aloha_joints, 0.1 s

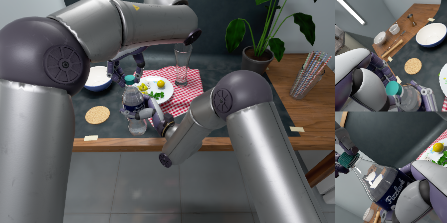R joints -28 65 114 -20 -74 79, 540 193 137, 4 100 1, 100 -4 -3, 39, tips 17 27 135, 26 86 137, 5 80 136, -15 83 133. L joints -29 43 77 -46 94 126, 548 161 251, -4 -2 -100, -7 -100 3, 24, tips 16 -31 137, 24 -73 138, 6 -71 138, -13 -66 134. Camera 74 13 635, 67 5 -74, 7 -100 -1
[-0.513, 0.745, 1.338, -0.811, 1.642, 2.194, 0.23, 0.016, -0.031, 0.137, 0.024, -0.073, 0.138, 0.006, -0.071, 0.138, -0.013, -0.066, 0.134, -0.497, 1.141, 1.989, -0.354, -1.283, 1.373, 0.37, 0.017, 0.027, 0.135, 0.026, 0.086, 0.137, 0.005, 0.080, 0.136, -0.015, 0.083, 0.133]

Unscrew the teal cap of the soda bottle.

[-0.496, 0.862, 1.101, -0.735, 1.852, 2.328, 0.08, 0.020, -0.056, 0.128, 0.023, -0.056, 0.133, 0.005, -0.060, 0.134, -0.013, -0.067, 0.134, -0.500, 1.145, 1.990, -0.351, -1.285, 1.370, 0.23, 0.018, 0.051, 0.129, 0.028, 0.068, 0.134, 0.005, 0.076, 0.135, -0.018, 0.079, 0.132]
